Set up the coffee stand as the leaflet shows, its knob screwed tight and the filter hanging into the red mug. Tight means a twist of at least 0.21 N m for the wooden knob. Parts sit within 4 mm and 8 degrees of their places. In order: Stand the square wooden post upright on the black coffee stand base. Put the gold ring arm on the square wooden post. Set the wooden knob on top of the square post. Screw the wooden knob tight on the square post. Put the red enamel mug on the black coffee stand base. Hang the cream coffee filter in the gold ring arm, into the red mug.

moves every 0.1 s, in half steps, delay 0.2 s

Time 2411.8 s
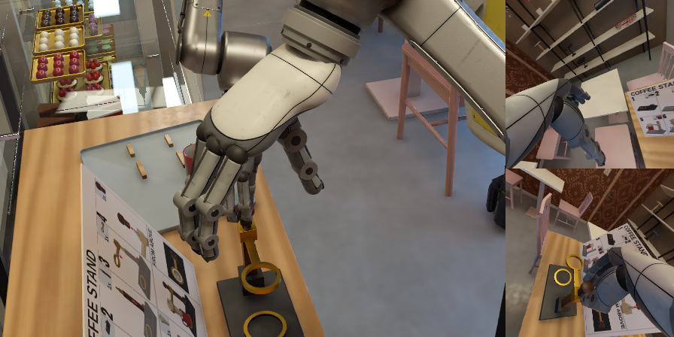C536 R483680471500600500473500404024t515529634i526569635m506570635r489543568e485583568 L491603375500600500583500556104t509510633i525388635m507387635r489387631e575600347

Rt500499500i500501500m500501500
Ri500502500m500502500
Rt499496500i500505500m500505500
Ri500504500m500504500
Rt500498500i500505500m500503500r500500501
Rr500500502
Rm500501500r500500502
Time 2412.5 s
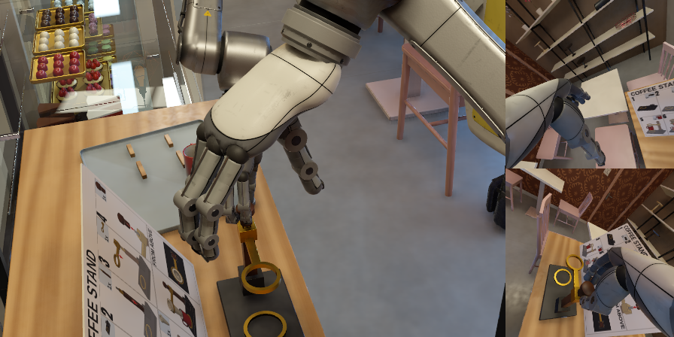C536 R483680471500600500473500404033t514526634i526574635m506575635r489544568e485583568 L491603374500600500583500556104t509510633i525388635m507387635r489387631e575600347

Rr500500502
Rt500499500
hold
Rt500502500i500496500m501497500
Rt501504500i500495500m501496500
Ri500495500m500496500
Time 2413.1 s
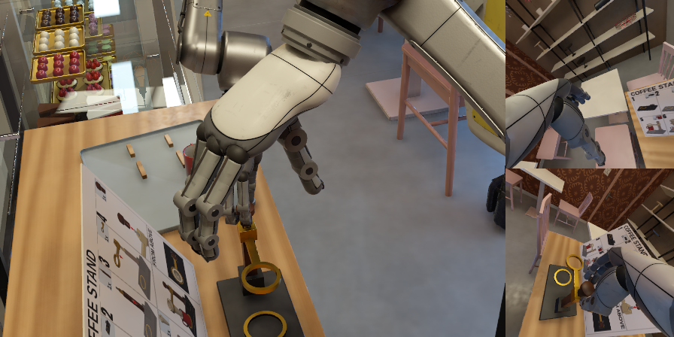C536 R483680471500600500473500404035t514525634i526576635m506576635r489544571e485583568 L491603374500600500583500556104t509510633i525388635m507387635r489387631e575600347

Rt500503500i500495500m500496500
Rt500503500m500496500
hold
Rt500503499i499498499m500499499
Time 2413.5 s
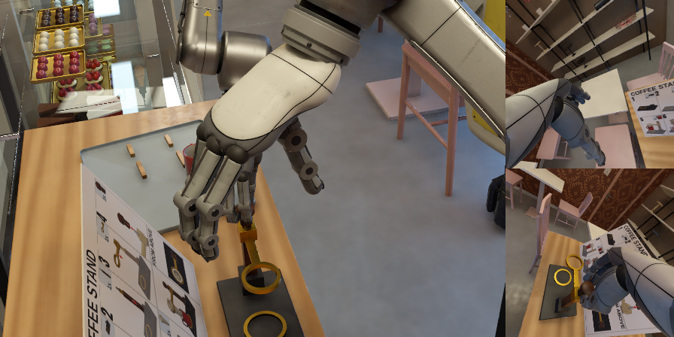C536 R483680471500600500473500404026t515529634i526570635m507571635r489544571e485583568 L491603375500600500583500556104t509510633i525388635m507387635r489387631e575600347

Rt501512497i499494498m499495498r500500497
Rt502521494i498490497m499491496
Rt502522493i498489497m499490496r500500497
Rt501515496i499492498m500493498r500500497
Rt501514496r500500497
Rt500514497r500500497
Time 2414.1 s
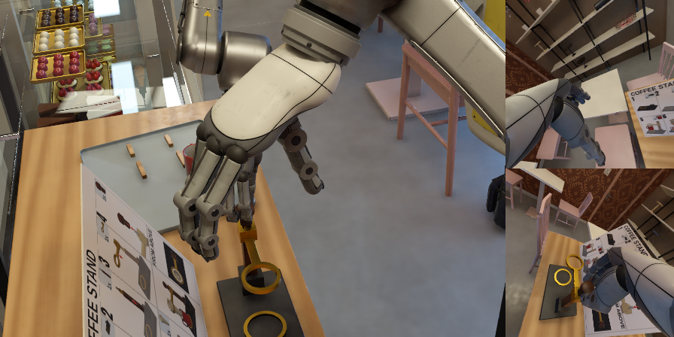C536 R483680471500600500473500404022t515531633i526569635m506569635r489544568e485583568 L491603375500600500583500556104t509510633i525388635m507387635r489387631e575600347

Rt500513497r500501497
Rt500512497i499493498m500494498r500501497
Rt500506498i499497499m500497499r500500499
Rt500501500i500501500m500501500r500499502
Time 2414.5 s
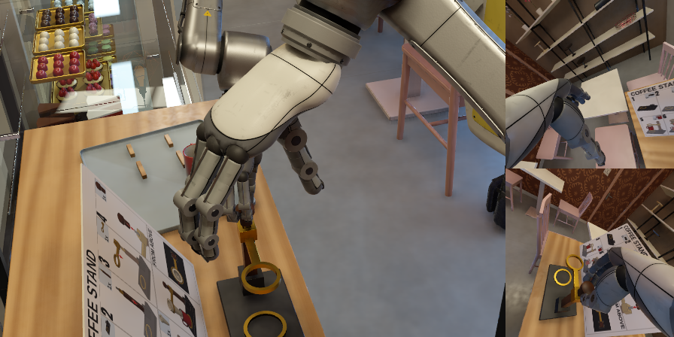C536 R483680471500600500473500404022t515531634i526568635m507569635r489545563e485583568 L491603374500600500583500556104t509510633i525388635m507387635r489387631e575600347

Rt500500499
Rt500499500i500501500m500501500
Ri500501500m500501500
Rt500499500i500501500m500501500
Rt499496500i500505500m500505500
Ri500506500m500505500r500500503
Rr500500504
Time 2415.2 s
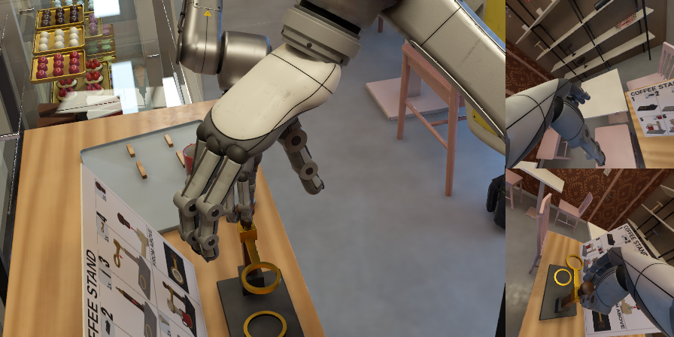C536 R483680471500600500473500404027t515528634i526571635m507571635r489544565e485583568 L491603374500600500583500556104t509510633i525388635m507387635r489387631e575600347

Rm500502500r500500504
Rr500500503
hold
hold
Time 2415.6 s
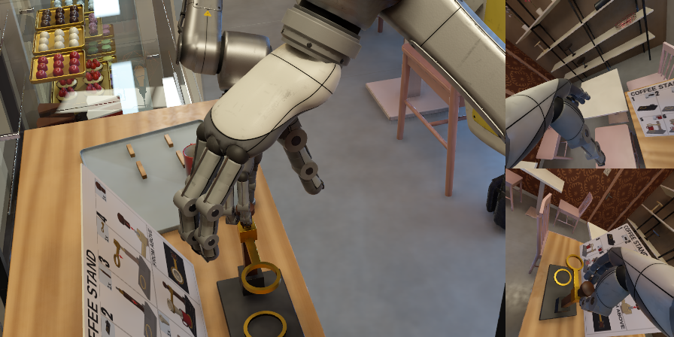C536 R483680471500600500473500404036t514525634i526576635m507576635r489543570e485583568 L491603374500600500583500556104t509510633i525388635m507387635r489387631e575600347

hold
Rt500503500i499497500m500497500
Rt501504500i499495500m500495500
hold
Rt500503500i500495500m500495500
Rt500503500
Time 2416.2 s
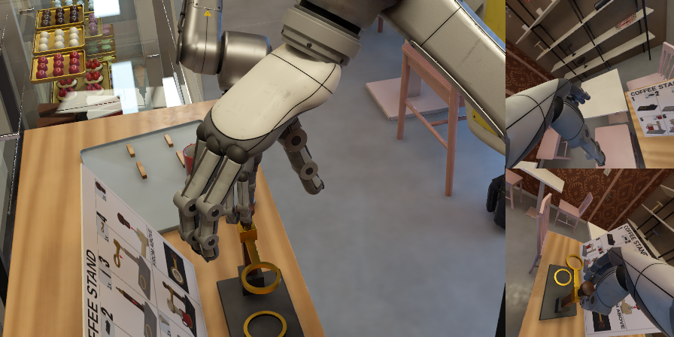C536 R483680471500600500473500404030t515527634i525573635m507573635r489543571e485583568 L491603374500600500583500556104t509510633i525388635m507387635r489387631e575600347

hold
Rm500498499
Rt501511497i499494498m500494497r500500498
Rt502520494i499490497m500490496r500500497
Rt502522493i499489497m500489496r500500497
Rt502522493i498489497m499489496r500500497
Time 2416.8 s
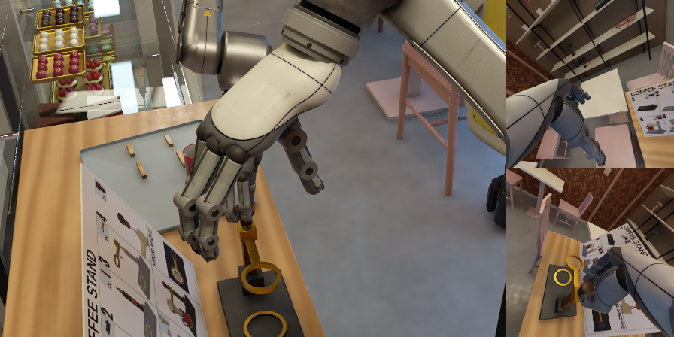C536 R483680471500600500473500404022t515531634i525569635m507569635r489543569e485583568 L491603374500600500583500556104t509510633i525388635m507387635r489387631e575600347

Rt502522493i498489497r500500497
Rt502521494r500500497
Rt501519494i499490497m500491497r500501497
Rt501518495i499491497r500501497
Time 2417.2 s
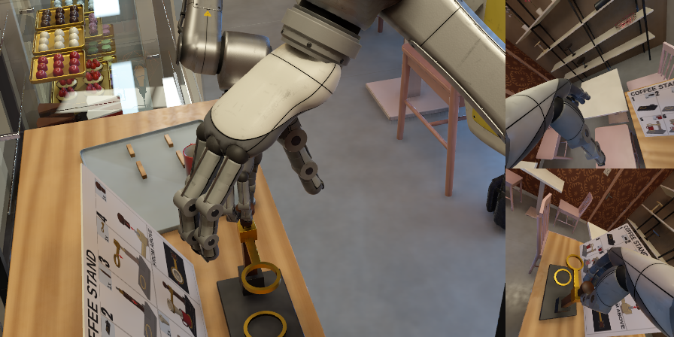C536 R483680471500600500473500404021t515531634i525568635m506568635r489543565e485583568 L491603374500600500583500556104t509510633i525388635m507387635r489387631e575600347

Rt500509498i499496499m500496499r500500499
Rt500501500i499500500m499500500r500499502
Rt500499500i500501500
Ri500501500m500501500
Ri500501500
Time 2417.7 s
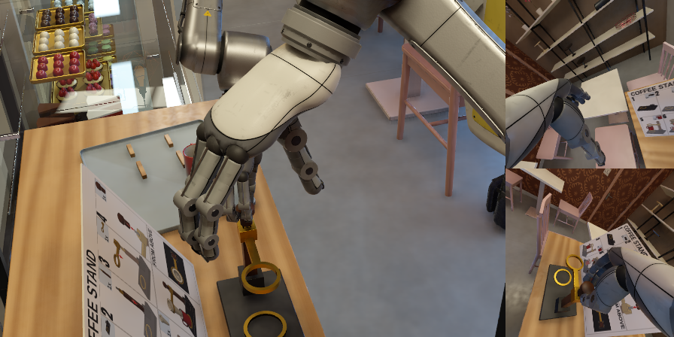C536 R483680471500600500473500404023t515530634i525569635m506569635r489544564e485583568 L491603374500600500583500556104t509510633i525388635m507387635r489387631e575600347

Rt500499500i500501500m500501500
Rt499496500i500505500m500506500
Rt499494500i500506500m501508500r500500503
Rt499496500m501505500r500500504
Rt500499500r500500504
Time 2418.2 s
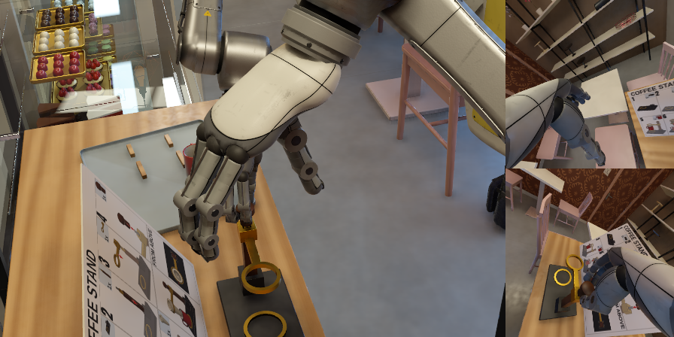C536 R483680471500600500473500404030t515527634i526573635m506573635r489543565e485583568 L491603374500600500583500556104t509510633i525388635m507387635r489387631e575600347

Rt500501500r500500503
hold
hold
Rr500500501
Rt500503500i500496500m500496500
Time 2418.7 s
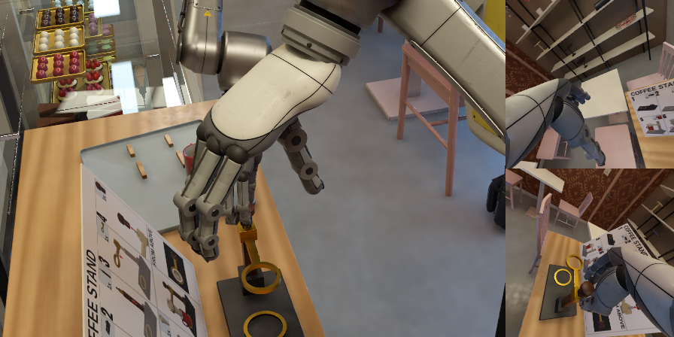C536 R483680471500600500473500404036t514525634i526576636m507577635r489543571e485583568 L491603374500600500583500556104t509510633i525388635m507387635r489387631e575600347

Rt501504500i500495500m500495500
Rt501504500i500495500m500495500
Rt501504500i500495500m500495500
hold
Rt500499500i500499500m500499500
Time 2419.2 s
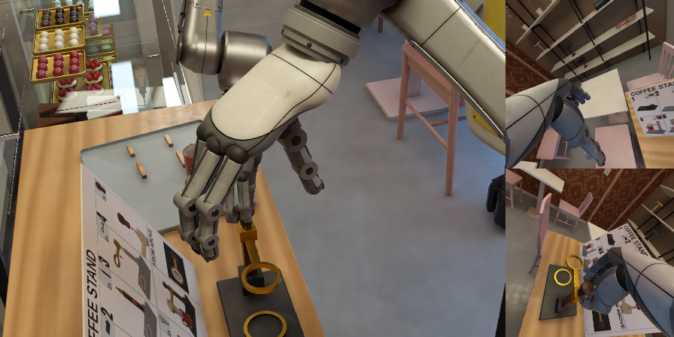C536 R483680471500600500473500404027t515528634i526571636m507571635r489543571e485583568 L491603374500600500583500556104t509510633i525388635m507387635r489387631e575600347

Rt500508498i499496498m500496498r500500499
Rt501517495i499492497m500492496r500500497
Rt502522494i499490497m500490496
Rt502522493i499490497r500500497
Rt502522493i498489497m499489496r500500497
Rt502521493r500500497
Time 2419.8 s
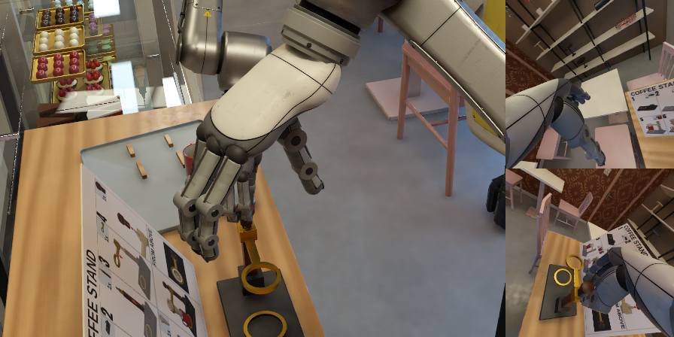C536 R483680471500600500473500404022t515531634i526569635m507569635r489543568e485583568 L491603375500600500583500556104t509510633i525388635m507387635r489387631e575600347

Rt501520494m500490496r500500497
Rt501510497i499495498m500495498r500500499
Rt500501500i501500500m501500500r500500502
Rt500499500i500501500m500501500
Ri500501500m500501500
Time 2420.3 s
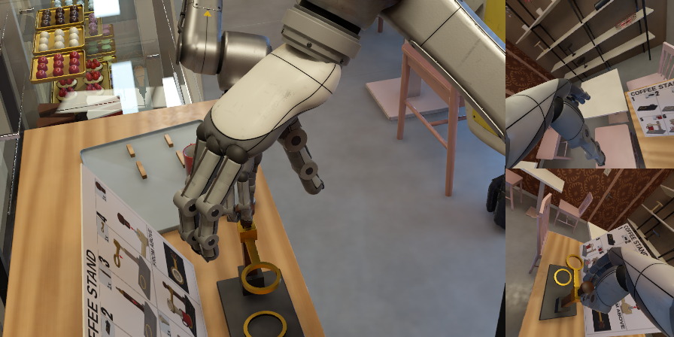C536 R483680471500600500473500404023t515530634i526569635m506569635r489543566e485583568 L491603374500600500583500556104t509510633i525388635m507387635r489387631e575600347

Ri500501500m500501500
Rt500500499i500501500m500501500
Rt499496500i500504500m500505500
Rt499496500
Ri500504500
Rt500499500i500503500m500502500r500500502
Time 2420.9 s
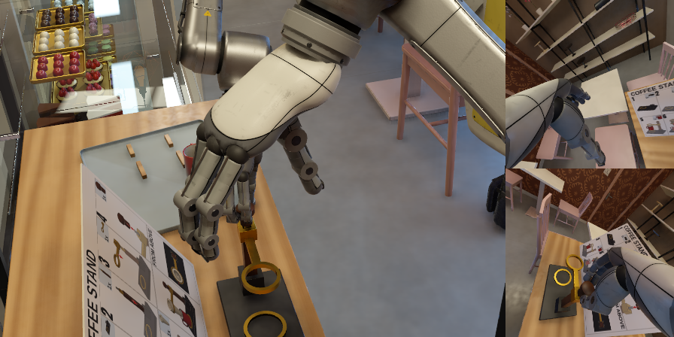C536 R483680471500600500473500404032t515526634i526573635m507574635r489543567e485583568 L491603374500600500583500556104t509510633i525388635m507387635r489387631e575600347

Rr500500503
Rr500500503
hold
Rr500500501
Rt500502500i500497500m500497500r500500501
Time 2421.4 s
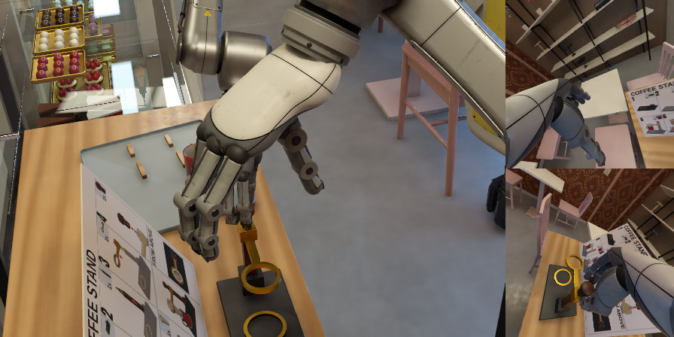C536 R483680471500600500473500404035t514525634i526576635m507576635r489543570e485583568 L491603374500600500583500556104t509510633i525388635m507387635r489387631e575600347

Rt501504500i500496500m500495500
Ri500496500
Rt500503501i500496500m500495500
Rt500502501i500496500
Rt500503500
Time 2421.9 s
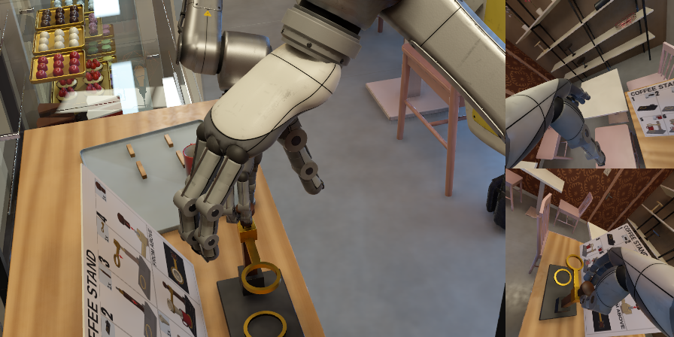C536 R483680471500600500473500404027t515529634i526572635m507571635r489543571e485583568 L491603375500600500583500556104t509510633i525388635m507387635r489387631e575600347

Rt500507498i499498499m500497498r500500499
Rt501513496i499496498m500494497r500500497
Rt501514496i499495498
Rt501514496i499494499m500493498r500500497
Rt501515496i499493499r500500497
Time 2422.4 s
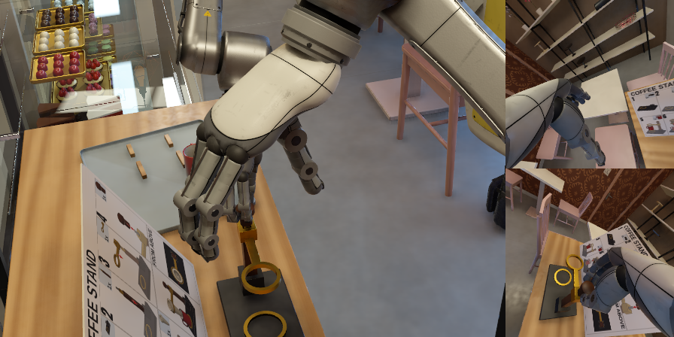C536 R483680471500600500473500404023t515531634i526569635m507570635r489543569e485583568 L491603375500600500583500556104t509510633i525388635m507387635r489387631e575600347

Rt500507498i499497499m500496499r500500499
Rt500499500i500500499m500500499r500500502
Ri500501500m500501500r500500502
Ri500501500m500501500
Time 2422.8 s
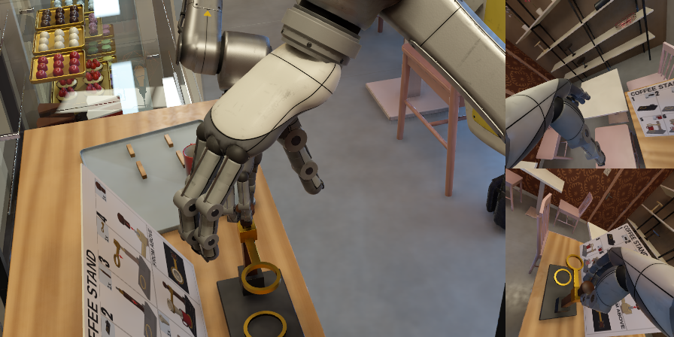C536 R483680471500600500473500404023t515530634i526569635m507570635r489543567e485583568 L491603375500600500583500556104t509510633i525388635m507387635r489387631e575600347

Rt500499500i500502500m500501500
Rm500502500
Rt499497500i500504500m500504500
Ri500502500
Ri500502500m500503500r500500501
Ri500502500m500502500r500500502
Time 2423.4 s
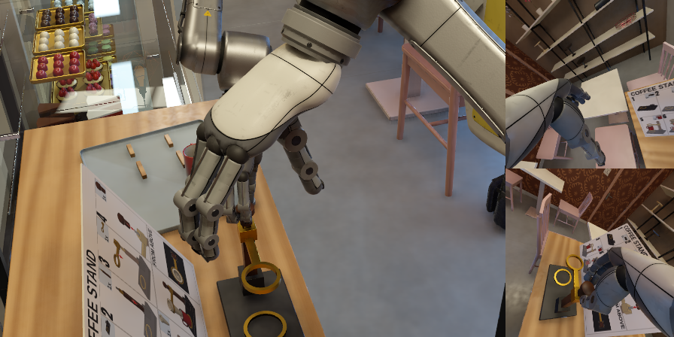C536 R483680471500600500473500404030t515527634i526573635m507574635r489543569e485583568 L491603374500600500583500556104t509510633i525388635m507387635r489387631e575600347

Rt500499500
hold
Ri500501500r500500501
Rt500499500
Rt500503500i500499500m500497500
Rt501504500i500497500m500496500
Rm500496500
Rt501504500i500497500m500496500
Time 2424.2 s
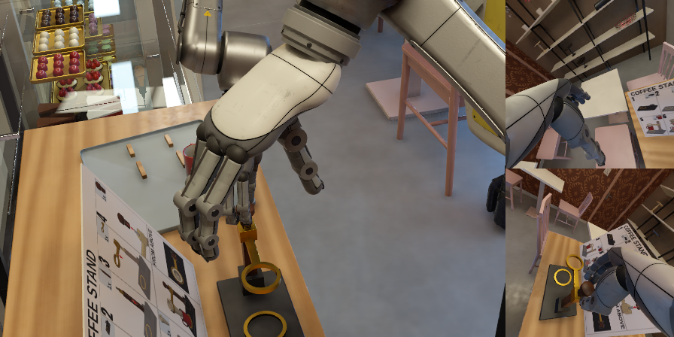C536 R483680471500600500473500404033t515526634i526575635m507575635r489543571e485583568 L491603374500600500583500556104t509510633i525388635m507387635r489387631e575600347

Ri500497500m500496500
Rt500498500
Ri500497501m500501500
Rt500504499i500501500m500498499
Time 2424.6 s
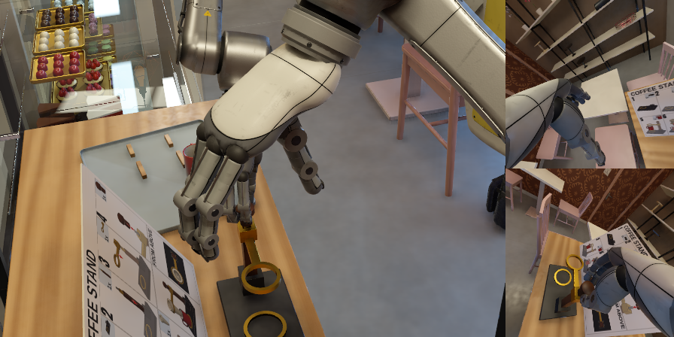C536 R483680471500600500473500404026t515529634i526571635m507570635r489543571e485583568 L491603375500600500583500556104t509510633i525388635m507387635r489387631e575600347

Rt501514497i499497499m500494498r500501498
Rt502522494i499493497m499490496r500500497
Rt501513497i499496499m500494498r500500497
Rt501514496i499495499m500492497r500500497
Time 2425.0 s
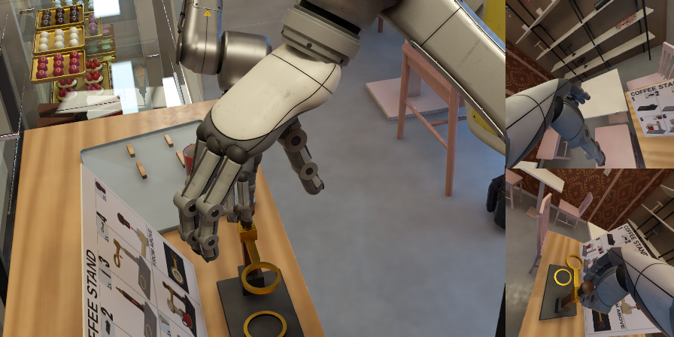C536 R483680471500600500473500404023t515531634i525570635m507570635r489544569e485583568 L491603375500600500583500556104t509510633i525388635m507387635r489387631e575600347

Rt501515496m500492497r500500497
Rt501515496i499494499m499491497r500500497
Rt501515496r500501497
Rt500508498i500497499m500496499r500500499
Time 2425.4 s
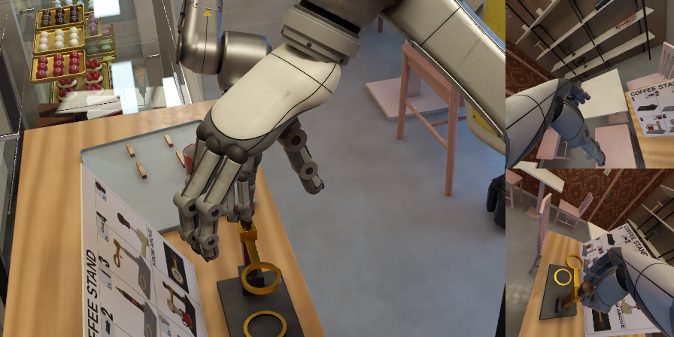C536 R483680471500600500473500404022t515531634i525570635m507569635r489544566e485583568 L491603375500600500583500556104t509510633i525388635m507387635r489387631e575600347

Rt500501500i500501500m501500500r500500502
Rt500499500m501501500
Ri500501500m500501500
Ri500501500m500501500
Rt500499500i500502500m500502500
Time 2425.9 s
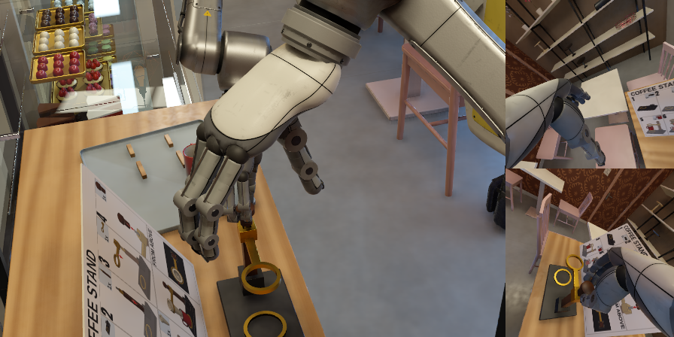C536 R483680471500600500473500404025t515529634i525571635m507571635r489544567e485583568 L491603374500600500583500556104t509510633i525388635m507387635r489387631e575600347

Rt500497500i500504500m500504500
Rt499496500i500503500
Rt500498500
Rt500499500i500501500m500502500r500500502
Rt500499500i500501500r500500503
Ri500502500r500500504
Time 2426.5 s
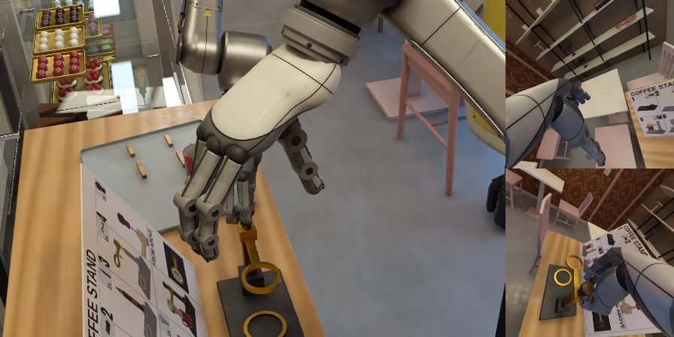C536 R483680471500600500473500404033t515526634i525575635m507575635r489544567e485583568 L491603374500600500583500556104t509510633i525388635m507387635r489387631e575600347

Rm500501500
hold
Rt501503500i500497500m500496500
Rt501505500m500495500
Ri500496500m500495500
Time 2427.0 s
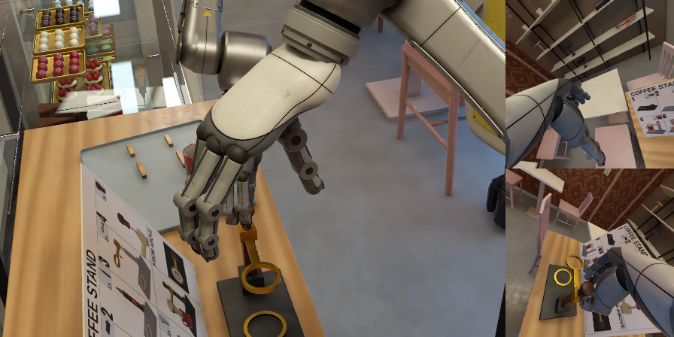C536 R483680471500600500473500404036t514525634i526576635m507577635r489544571e485583568 L491603375500600500583500556104t509510633i525388635m507387635r489387631e575600347

Rt501504500i500496500m500495500
Rt500499500
Ri500497500m500499500
Rt500507498m500497498r500500499
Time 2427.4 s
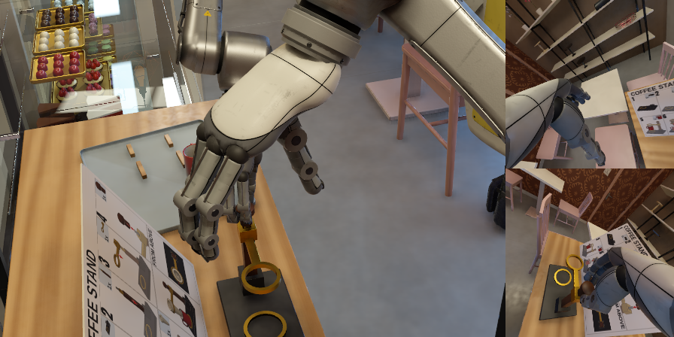C536 R483680471500600500473500404026t515529634i526571635m507571636r489544571e485583568 L491603375500600500583500556104t509510633i525388635m507387635r489387631e575600347

Rt501516496i499496499m499493497r500500497
Rt502522494i499493498m499490496
Rt501515496i499494498m500492497r500500497
Rt501515496i499493498m500491497r500500497
Rt500507498i499497499m500496498r500500499
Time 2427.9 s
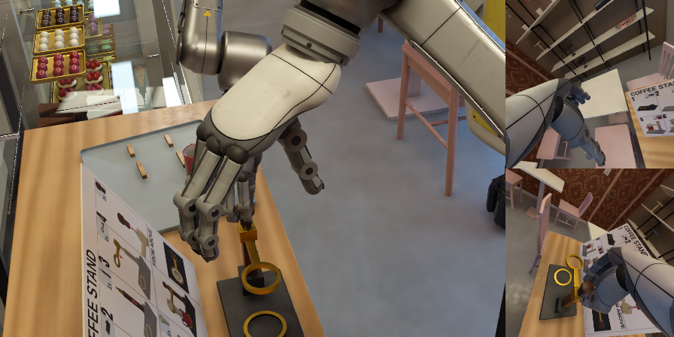C536 R483680471500600500473500404022t515532634i525570635m506569635r489544568e485583568 L491603375500600500583500556104t509510633i525388635m507387635r489387631e575600347

Rt500500499i500501500m499500500r500500502
Rt500499500m500501500r500500502
Ri500501500m500501500
Rt500500501i500501500m500501500
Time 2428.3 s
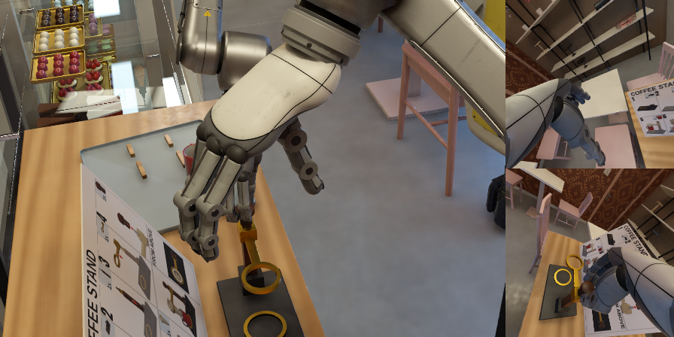C536 R483680471500600500473500404026t515529634i525571635m506571635r489544568e485583568 L491603374500600500583500556104t509510633i525388635m507387635r489387631e575600347

Rt500499500i500502500m500502500
Rt500497500i500504500m500504500
hold
Rm500503500r500500501
Ri500502500m500502500r500500502
Rt500499500
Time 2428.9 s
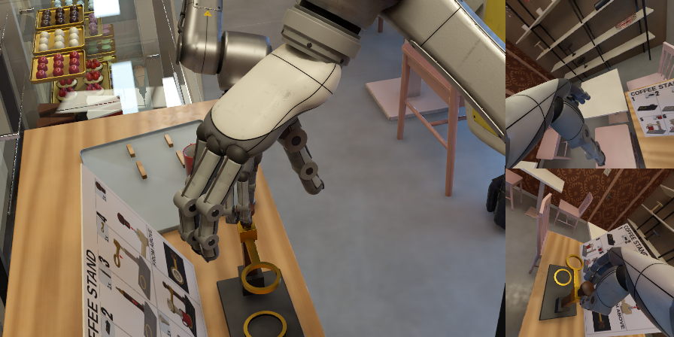C536 R483680471500600500473500404033t515526634i525575635m506575635r489544568e485583568 L491603374500600500583500556104t509510633i525388635m507387635r489387631e575600347

Rr500500502
hold
Rm500501500
Rt500503500i500498500m500497500
Rt501504500i500497500m500495500
Ri500497500
Rt500503500i500497500m500495500
Rt500503500i500497500
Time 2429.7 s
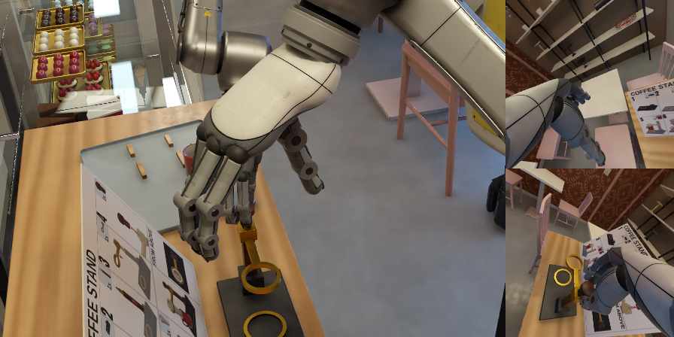C536 R483680471500600500473500404029t515528634i525574635m506573635r489544571e485583568 L491603374500600500583500556104t509510633i525388635m507387635r489387631e575600347

Rt500498500i500497500
Rt500499500i500501500m500499500
Rt500507499i500499500m500496499r500500499
Rt501512497i500497499m500495498r500500497
Rt501511498
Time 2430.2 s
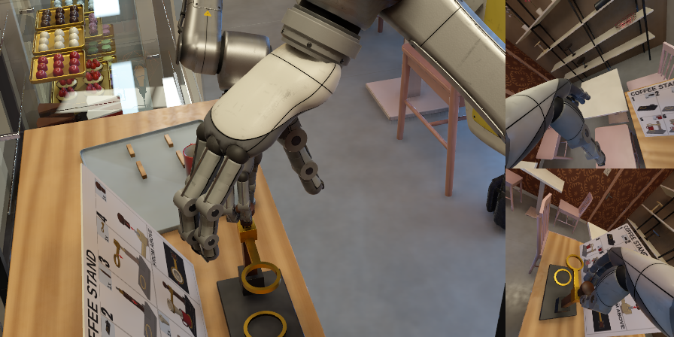C536 R483680471500600500473500404027t515528634i525571635m506570636r489544571e485583568 L491603374500600500583500556104t509510633i525388635m507387635r489387631e575600347

Rt501510498i499496500m500494498r500500497
Rt500505499i500499500m500497499r500500499
Rt500499500i500501500m500500501r500500502
Rm500501500
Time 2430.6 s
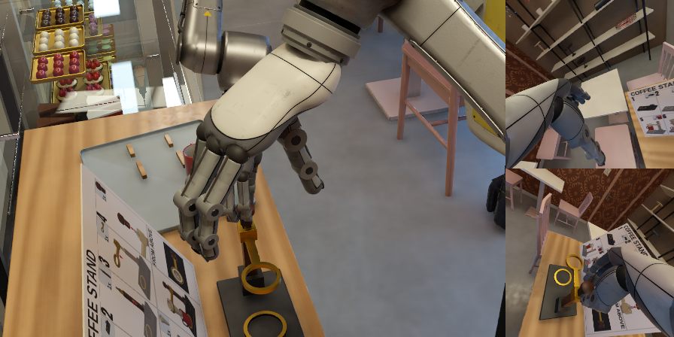C536 R483680471500600500473500404023t515531634i525570635m507570635r489544567e485583568 L491603375500600500583500556104t509510633i525388635m507387635r489387631e575600347

Rt500499500i500501500
Rt500499500i500502500m500501500
Rt500499500i500502500m500502500
Rt499496500i500504500m500504500
Ri500502500
Rt500498500i500502500m500504500
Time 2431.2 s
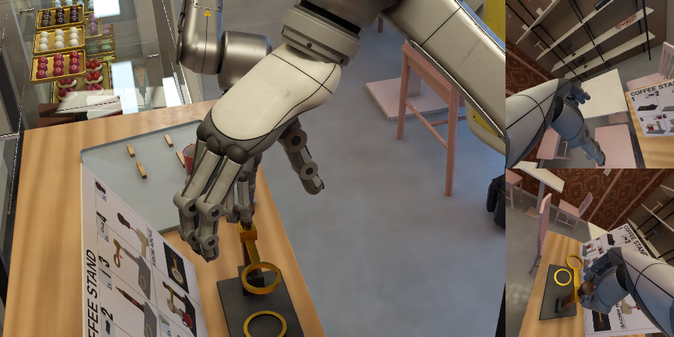C536 R483680471500600500473500404028t515528634i526573635m507572636r489544570e485583568 L491603374500600500583500556104t509510633i525388635m507387635r489387631e575600347

Rt500499500i500501500r500500501
Ri500502500
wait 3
Rt501503500i500498500m500496499
Rt501505500i500497500m500494499
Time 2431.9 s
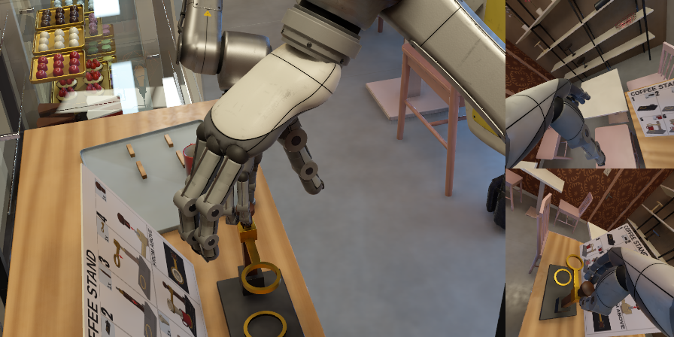C536 R483680471500600500473500404035t514525634i526576635m507576636r489544571e485583568 L491603374500600500583500556104t509510633i525388635m507387635r489387631e575600347

Ri500497500m500495500
Rt501504500i500497500m500496500
Rt500499500i500497500
Ri500497500m500498500
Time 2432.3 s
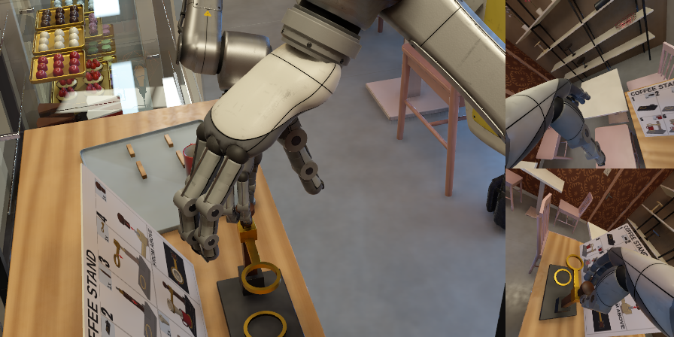C536 R483680471500600500473500404027t515529634i526573635m507571635r489544571e485583568 L491603375500600500583500556104t509510633i525388635m507387635r489387631e575600347

Ri500497500m501500500
Rt501507499i500499500m500497499
Rt501512497i499498499m500495498r500500497
Rt501512497
Rt501512497i499496499m500494498r500500497
Rt500505499i500498500m500497499r500501500
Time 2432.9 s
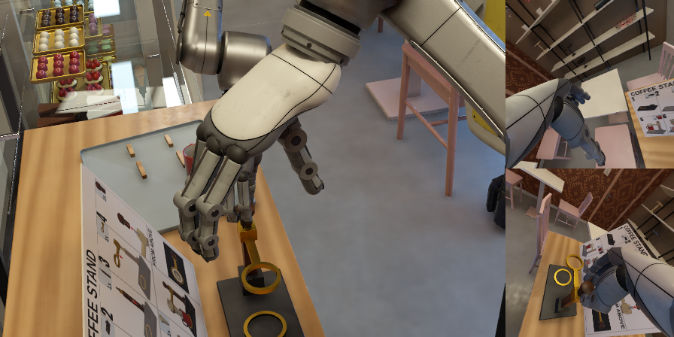C536 R483680471500600500473500404023t515531634i525570635m507570635r489544569e485583568 L491603375500600500583500556104t509510633i525388635m507387635r489387631e575600347

Rt500499500i501500500m500499500r500500502
Rt500499500i500501500m500501500
Rt500499500
Rt500499500i500502500m500502500
Rt500499500i500502500m500502500
Rt499496500i500503500m500504500
Rt500497500m500503500
Ri500502500m500504500r500500501
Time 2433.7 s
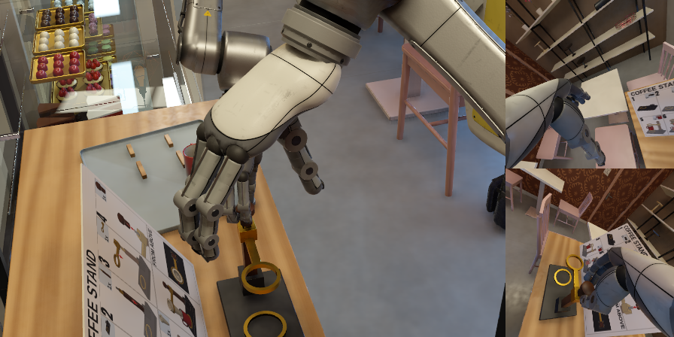C536 R483680471500600500473500404029t515528634i525573635m507573635r489544570e485583568 L491603374500600500583500556104t509510633i525388635m507387635r489387631e575600347

Ri500502500
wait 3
Rt500499500
Rt500503501i500498501m500496500
Rt501504501i500497501m500495500
Ri500496500m500495500
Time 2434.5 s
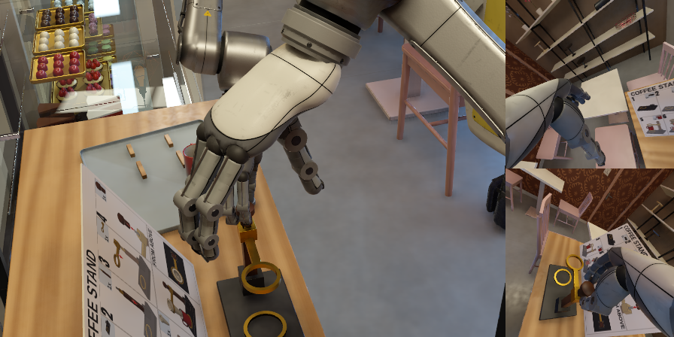C536 R483680471500600500473500404035t514525634i525576635m507577635r489544571e485583568 L491603374500600500583500556104t509510633i525388635m507387635r489387631e575600347

Rt501505500i500494500m500495500
Rt501507498i500496499m500497499
Rt501515495i499494498m500494497r500500498
Rt502523493i499491497m499491496r500500497
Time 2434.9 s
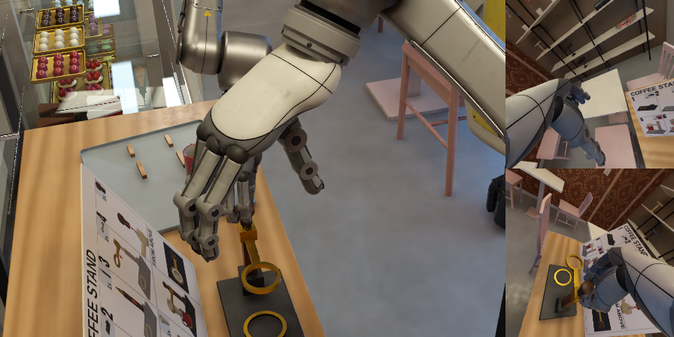C536 R483680471500600500473500404025t515529635i525571636m507571636r489544571e485583568 L491603375500600500583500556104t509510633i525388635m507387635r489387631e575600347

Rt502520494r500500497
Rt502521493i499490497m499491496r500500497
Rt501521493r500500497
Rt501520494m500492497r500500497
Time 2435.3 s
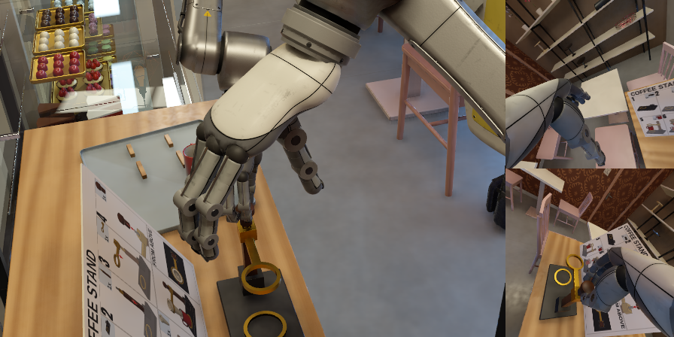C536 R483680471500600500473500404022t516532634i526570635m506570634r489544567e485583568 L491603375500600500583500556104t509510633i525388635m507387635r489387631e575600347

Rt501519494i498491497r500501497
Rt501519494r500501497
Rt500510498i499496499m500496499r500500499
Rt500501500i501500500m499500500r500499502
